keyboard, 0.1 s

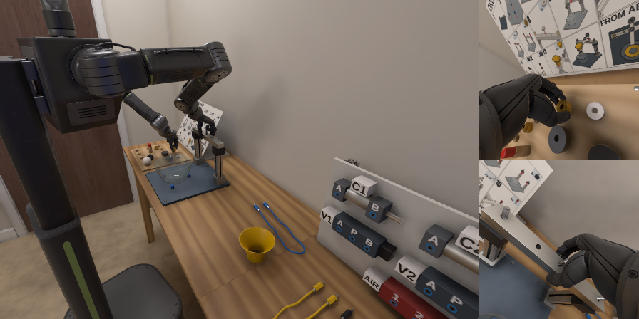R -147 391 1053, 2 100 -2, 83 0 56, 31, tips 13 17 105, 20 61 105, 5 61 106, -8 36 47, -18 35 43. L -371 550 1268, 0 100 0, -21 0 -98, 18, tips 13 -23 104, 21 -54 106, 5 -53 105, -9 -35 47, -18 -35 43. Base. Camera 590, 1 44 90, 100 -2 0

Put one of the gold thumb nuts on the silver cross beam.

R> z10 ring 0 0 2 little 0 0 2 L> x15
